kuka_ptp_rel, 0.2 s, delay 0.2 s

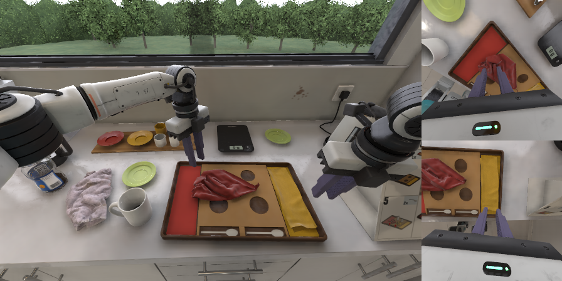R joints 74 72 -61 130 85 -99 66, 381 -302 171, 17 -3 -98, -18 -98 0, 25. L joints 94 8 -95 57 -76 88 -82, 546 22 139, -9 -10 -99, 76 -65 0, 30. Torso joints 403. Base. Head -3 39. Camera 156 -4 533, 78 -4 -63, -5 -100 0

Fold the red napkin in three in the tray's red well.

L: PTP_REL {A1 -0.67, A2 -0.85, A3 -0.24, A4 -0.81, A5 -0.34, A6 -0.71, A7 0.89}
